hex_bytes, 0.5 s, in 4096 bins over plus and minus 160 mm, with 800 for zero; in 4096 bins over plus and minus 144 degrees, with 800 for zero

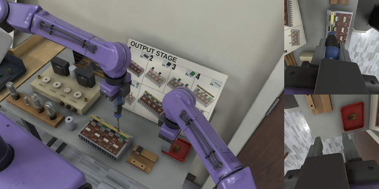R 121 735 422, 0 100 0, 54 0 84, 46. L -56 669 524, 1 100 -1, -62 0 -79, 29. Base. Camera 1709, 3 76 65, 100 -4 0

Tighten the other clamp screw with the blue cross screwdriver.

80080080080080080082B7FE7FF7F47FE8029ACFFF800800800
